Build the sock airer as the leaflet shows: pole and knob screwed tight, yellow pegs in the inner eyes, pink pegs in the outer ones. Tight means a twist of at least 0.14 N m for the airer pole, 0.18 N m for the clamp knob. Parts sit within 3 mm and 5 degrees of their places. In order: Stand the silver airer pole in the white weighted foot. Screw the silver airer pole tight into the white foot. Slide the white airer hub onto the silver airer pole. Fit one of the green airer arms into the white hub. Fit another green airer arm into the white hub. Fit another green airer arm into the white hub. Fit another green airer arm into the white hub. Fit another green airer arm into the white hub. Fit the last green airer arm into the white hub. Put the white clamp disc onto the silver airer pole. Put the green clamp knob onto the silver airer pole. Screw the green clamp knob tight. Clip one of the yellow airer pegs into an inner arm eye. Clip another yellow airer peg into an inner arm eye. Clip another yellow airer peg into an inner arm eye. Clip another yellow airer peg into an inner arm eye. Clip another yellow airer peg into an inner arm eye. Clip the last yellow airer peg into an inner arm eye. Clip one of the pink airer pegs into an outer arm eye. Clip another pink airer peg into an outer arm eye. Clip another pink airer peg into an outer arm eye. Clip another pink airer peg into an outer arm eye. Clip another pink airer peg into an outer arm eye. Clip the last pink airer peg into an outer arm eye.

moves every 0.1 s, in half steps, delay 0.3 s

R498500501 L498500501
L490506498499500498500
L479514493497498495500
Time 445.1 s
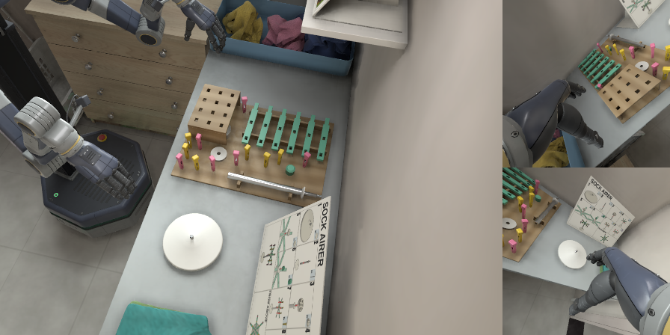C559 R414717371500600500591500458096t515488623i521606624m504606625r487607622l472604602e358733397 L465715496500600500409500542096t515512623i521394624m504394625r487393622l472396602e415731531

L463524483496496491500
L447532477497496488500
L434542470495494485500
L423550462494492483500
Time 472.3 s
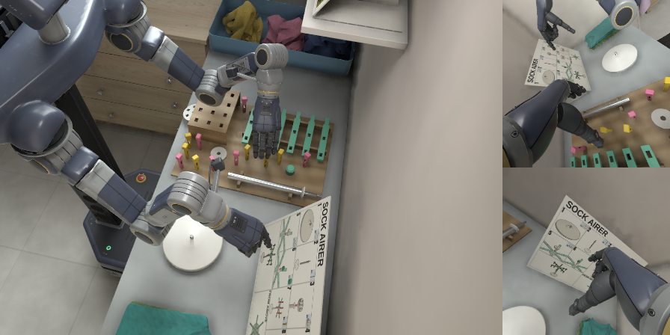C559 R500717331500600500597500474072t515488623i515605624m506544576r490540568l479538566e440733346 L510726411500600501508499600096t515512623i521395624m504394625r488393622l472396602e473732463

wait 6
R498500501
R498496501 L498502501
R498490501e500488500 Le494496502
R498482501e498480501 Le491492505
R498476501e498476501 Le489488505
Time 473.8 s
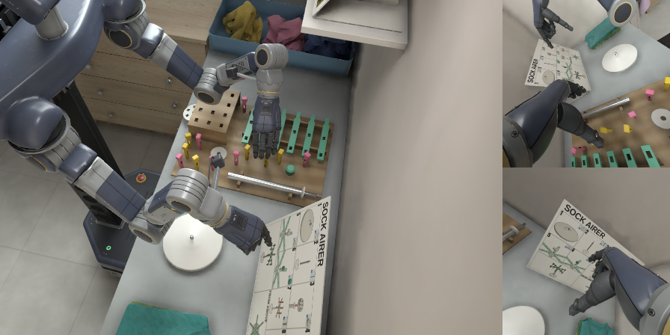C559 R500713331500600500597500474072t515488623i515605624m506544574r490540566l479539560e440729346 L510726411500600501508499600096t515512623i521395624m504394625r488393622l472396602e472730464

R498462501e500460500 Le481478508
R498462501e500460500 Le481478508
R498464501e500462500 Le483478505
R498466501e500464500 Le485480504
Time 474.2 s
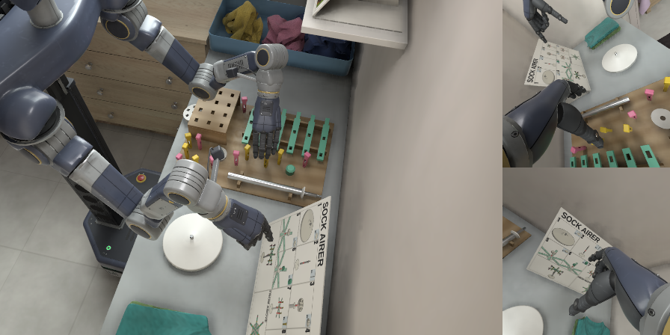C559 R500705331500600500597500474072t515488623i515605624m506544574r490540566l479539560e440721346 L510726411500600501508499600096t515512623i521395624m504394625r488393622l472396602e468726465

R498470501e500468500 L498500501e487480504
R498474501e500474500 Le488484503
R496482501e500480500 L498500501e492488502
R498488501 L498500501
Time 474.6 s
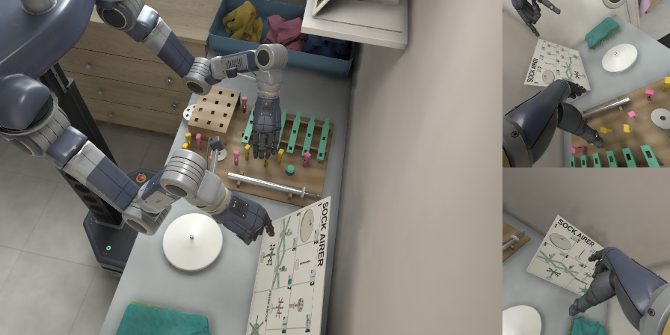C559 R500697331500600500597500474072t515488623i515605624m506544574r490540566l479539560e440712346 L510726411500600501508499600096t515512623i521395624m504394625r488393622l472396602e464722466

R498494501
hold
hold
hold
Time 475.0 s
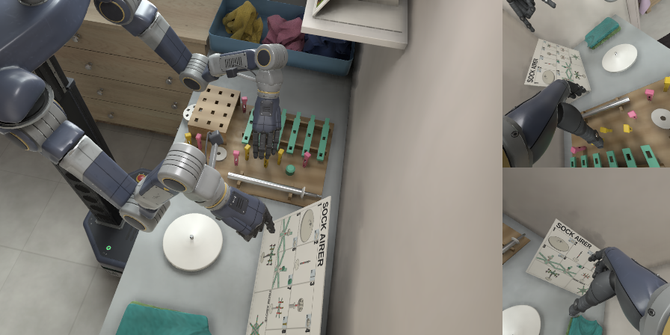C559 R500692331500600500597500474072t515488623i515605624m506544574r490540566l479539560e440708346 L510726411500600501508499600096t515512623i521395624m504394625r488393622l472396602e462719467

R498492507500496500500t500502501i500494502 L499502498500502500500t500494502i500502501m500502500r500503500l500502501
R498482515500490500500t500510502i500484502 L502506493t500485502i500510501m500511500r500511500l500508505
R498472521499484498500t500512501i500484501e499478469 L504512486500504500500t500486501i500512501m500512500r500511500
R495466526499478498500t500513501i500489500e485466434 L506516484500506500500t500490500i500512500m500511500r500511500
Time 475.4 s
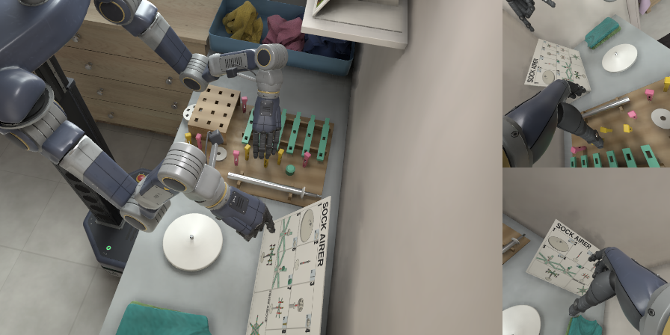C559 R500692331500600500597500474072t515488623i515605624m506544574r490540566l479539560e440708346 L510726411500600501508499600096t515512623i521395624m504394625r488393622l472396602e462719467

R489460528500474500500i500491499e480458423 L508520479500508500500t499492499i500510500m500512500r500511500l501509503
R481460528500470500500i500488500e482456430 L509522474500508500500t499489500i500511500m500512500r500511500l501511503
R470468519502470499500t500503498i500488500e475464436 L511522474498508499500t500490500i500511500m500512500r500511500l500512502
R456476507502470501500t500507499i500495500e464472442 L510522476498510499500t500496500i500501500m499500500r500505500l499504500
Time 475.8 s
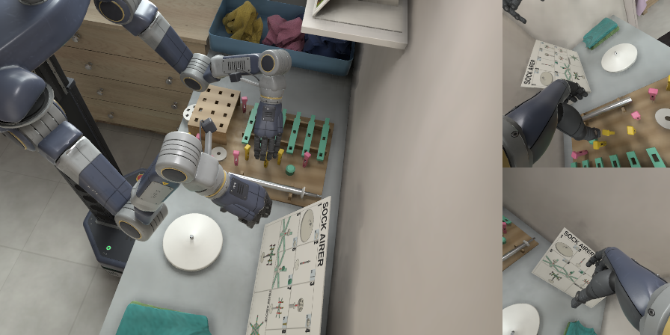C559 R500685336501600499599499488049t515502627i515588626m506544574r490540566l479539560e440703339 L512729408500600501512499599073t516496625i521409626m504407625r488407622l472404607e463718466

R443482491502468499500t500510500i500497500e454478443 L510522478500508500500t501485498i500506499m500503499r500505500l499503499
R437488483502468499500t500511500e445484445 L508522479500508500500t500502500i500501500m500501500l500500499
R432490482500468500500t500502500i500496500e441486448 L506526479499508498500t501489498i500509499m500507499l500501499
R430490483500468500500t500512498i501484497m500500498r500500498l500501498e440484453 L508530483499506498500t500505500i501500500m500503500
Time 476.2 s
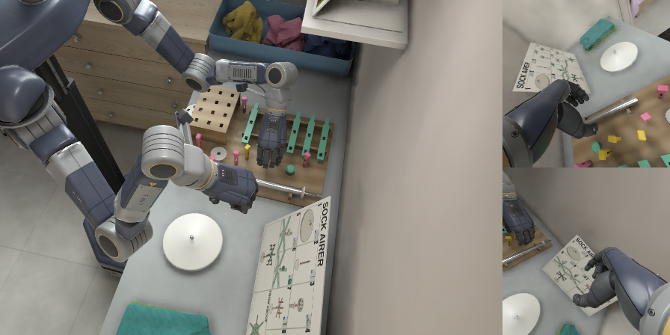C559 R492678339500600499599500511037t515508624i515576625m506544574r490540566l479539560e434695325 L514734402500600500519500598054t515486625i521418626m504417626r488418622l472418610e465716464

R433490484502470501500t500504500i499500500m500499500r500500501l500500499e440484457 L507532488
R435490484502470501500t500502500i500502500r500500501e439480462 L503532489498502501500
R435490484500468500500t500499500i500508501m500500501r500500501l500500501e438480466 L500536494i500499500
R435490484500468500500i500503500e437478468 L501536498
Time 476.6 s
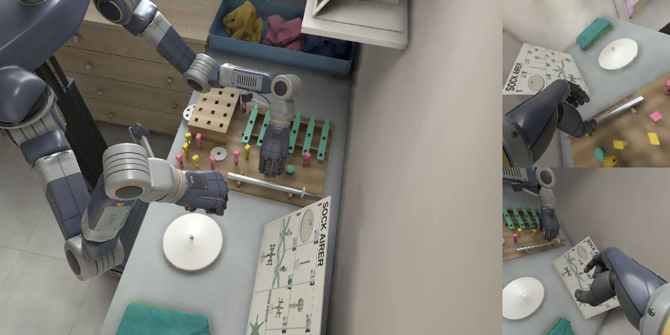C559 R478676334501600499594499534021t515519624i516566624m506544573r490540565l479539559e422692314 L517740398500600500524500597043t515481624i521424625m504422625r488421622l472419609e466714461

R439490484500472500500e440478474 L500532500
R448490486501476502500e446478480 L501528502
R462492490501482502500e461482486 L501520502
R473496493500488500500e474488491 L500516500
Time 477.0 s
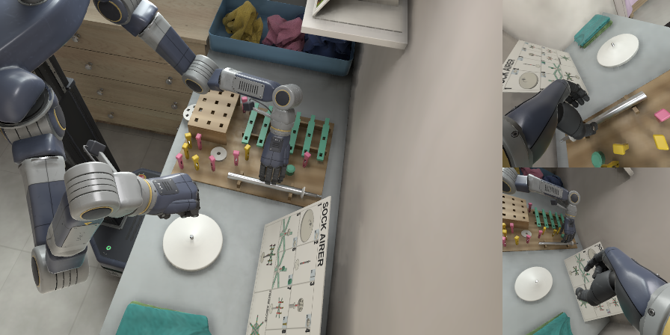C559 R464673331501600500584499555024t515520624i515574625m506543574r490540566l479539560e408688306 L517747396499600500525500597048t515485624i521422625m504422625r488421622l472419609e466715461

L498510501
hold
R499500502
hold
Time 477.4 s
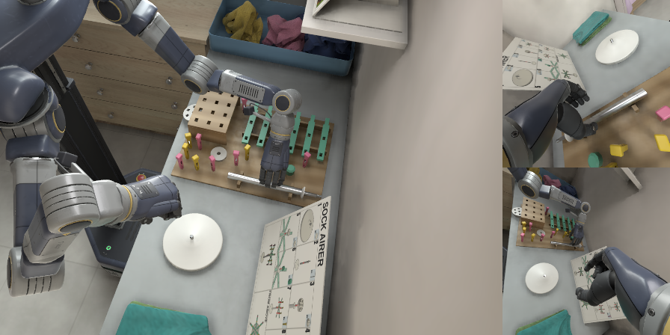C559 R457672328501600500576500564024t515520624i515574625m506543574r490540566l479539560e399685303 L517751396499600500525500597048t515485624i521422625m504422625r488421622l472419609e465715461

hold
hold
R497502503
L498500501
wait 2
L499508502
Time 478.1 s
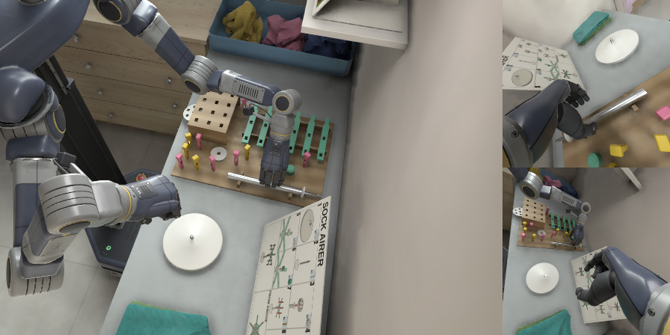C559 R457672328501600500576500564024t515520624i515574625m506543574r490540566l479539560e398685303 L517751396500600500524500597048t515485624i521422625m504422625r488421622l472419609e465715461

L501516502502502499500
L501530502
L500538500
L498542501
L499540502
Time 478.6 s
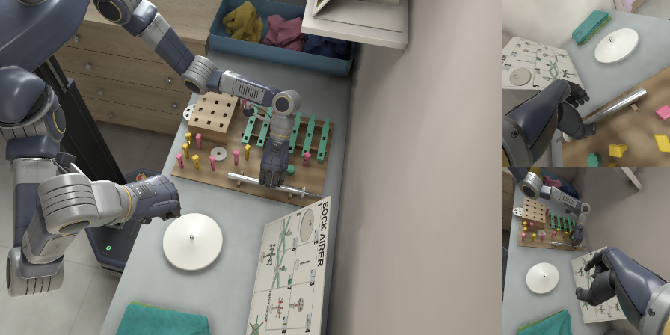C559 R457672328501600500576500564024t515520624i515574625m506543574r490540566l479539560e398685303 L517753396499600500525500597048t515485624i521422625m504422625r488421622l472419609e465715461

L499540502
L499538502499502498500
L499530502
L499522502
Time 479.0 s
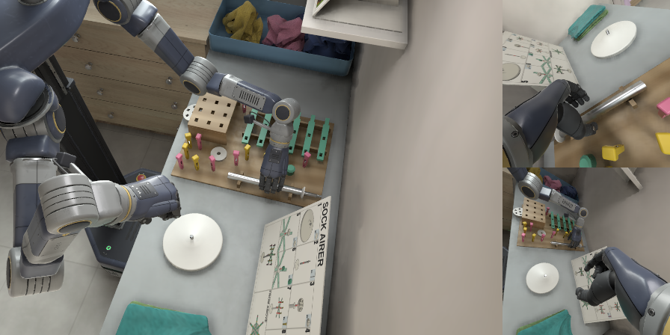C559 R457672328501600500577500564024t515520624i515574625m506543574r490540566l479539560e398685303 L518761396499600501525499597048t515485624i521422625m504422625r488421622l472419609e464716460

L499512502
hold
hold
Lt500496500i500504500m500504500r500505500l500506500
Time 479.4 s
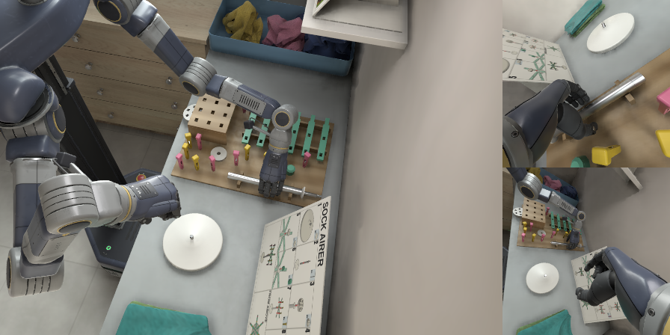C559 R457672328501600500577500564024t515520624i515574625m506543574r490540566l479539560e398685303 L518768396500600501526499597048t515485624i521422625m504422625r488421622l472419609e463716460

Lt500495500i500505500l500507500
Lm500505500r500506500l500506500
Lt500496500i500504500m500504500r500506500l500506500
L498502501i500504500m500504500r500506500l500506500
Lt500497500i500504500m500504500r500506500l500506500
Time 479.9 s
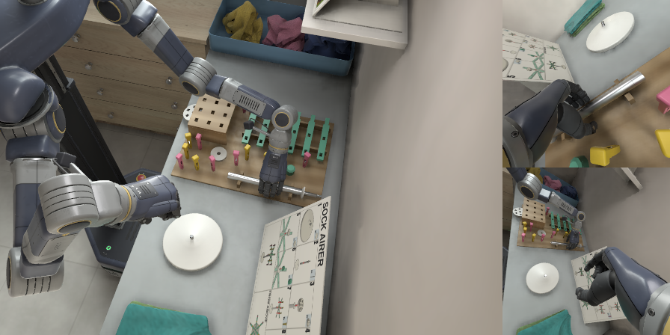C559 R457672328501600500577500564024t515520624i515574625m506543574r490540566l479539560e398685303 L518768396500600501526499597042t515482624i521425625m504425625r488424622l472424609e463717460

Lt500497500i500504500m500504500r500506500l500505500
Lt500497500i500504500m500504500r500506500l500505500
Lt500496500i500504500m500504500r500506500l501505500
Lt500496500i500504500m500504500r500506499l501505500
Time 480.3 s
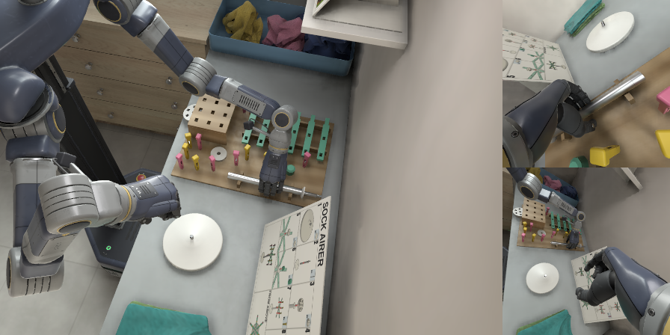C559 R457672328501600500577500564024t515520624i515574625m506543574r490540566l479539560e398685303 L518768396500600501526499597034t515478624i521430625m504430625r488432622l472431609e463717460

Lt500496500i500504500m500504500r500506499l500505500
Lt499496500i500504500m500504500r500501499l500504500
Lt499496500i500504500m500504500l500504500
Lt499500500i500504500m500504500l500504500
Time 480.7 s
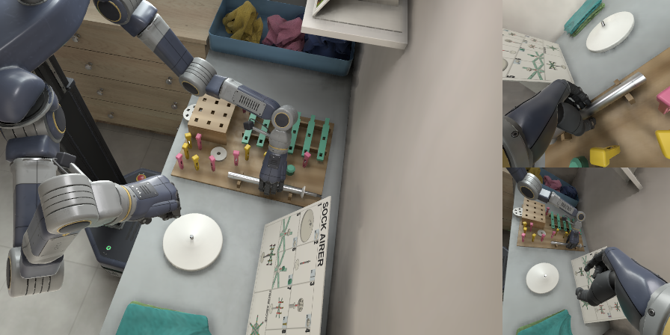C559 R457672328501600500577500564024t515520624i515574625m506543574r490540566l479539560e398685303 L518768396500600501526499597025t516474624i521435625m504435625r488438622l473437609e463717460

Lt500499500i500501500m499500500
Lt501486496i499506497m500503498r500502499l500499500
Lt503473490i499513495m500506497r500503499
Lt504464484i499518493m501510496r500505499
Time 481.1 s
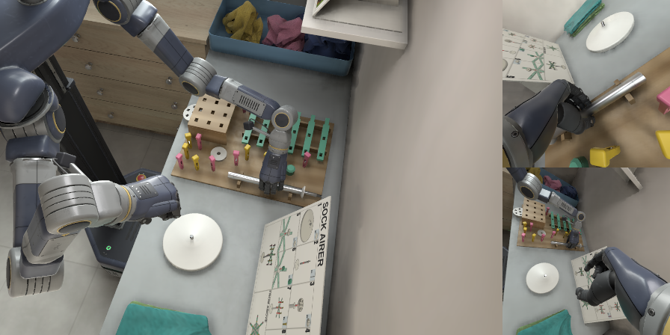C559 R457672328501600500577500564024t515520624i515574625m506543574r490540566l479539560e398685303 L518768396500600501526499596018t515471624i521438626m504439626r488438622l472442609e463717460

Lt504467485r500505498l501502500
L499498502i499519493m501511496r501506498
L499488502
R497500503 L498476501500498500500l500502499
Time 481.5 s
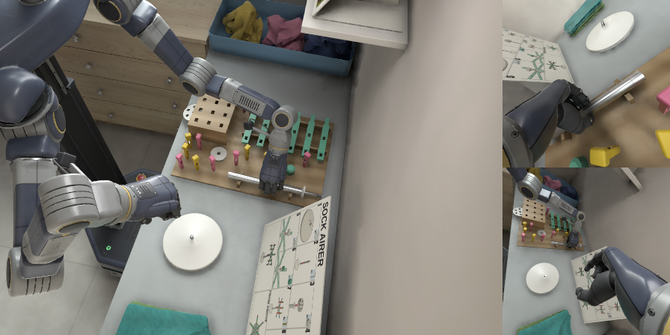C559 R457672328501600500577500564024t515520624i515574625m506543574r490540566l479539560e398685303 L518768396500600501526499596014t515468623i521439625m504439625r487438622l472441609e463717460

L498460499
L493446498
L489432497497498497500
L484426494496498493500t501469486m500510495
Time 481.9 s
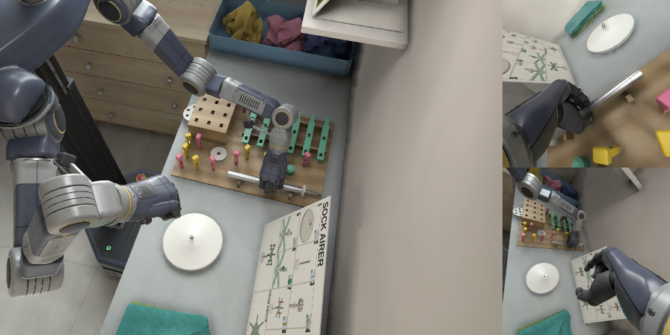C559 R457672328501600500576500564024t515520624i515574625m506543574r490540566l479539560e398685303 L518766396500600501526499597013t516467623i521439625m505440625r488439621l473443609e463717460

L477428494496500487500
L473430493497500482500
L466434491494500481500
L463440488494502479500t500470486i500520491
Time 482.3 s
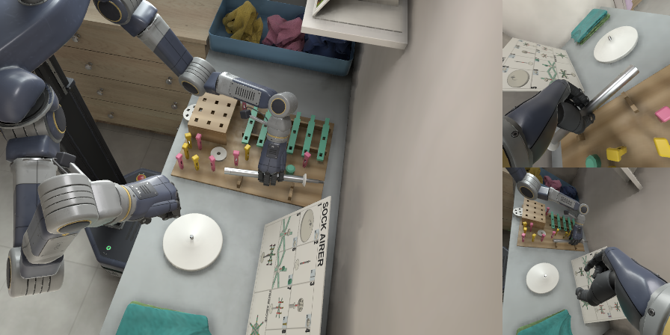C559 R457672328501600500576500564024t515520624i515574625m506543574r490540566l479539560e398685303 L516752395503600499525500597012t517467623i521439625m504440625r488440621l473444608e462718461

L462458484493504477500
L465472479491504476500
L466480477491506476500t499469486i497518493
L467482478491506476500
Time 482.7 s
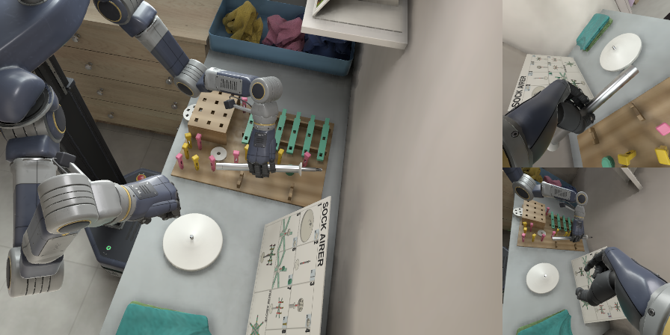C559 R457672328501600500576500564024t515520624i515574625m506543574r490540566l479539560e398685303 L510737393518598495525500597012t517467623i521439625m504440625r488440621l473444608e458721463

L465484481491506476500
L465484481491506476500
L465482481491506476500
L465482481491506476500
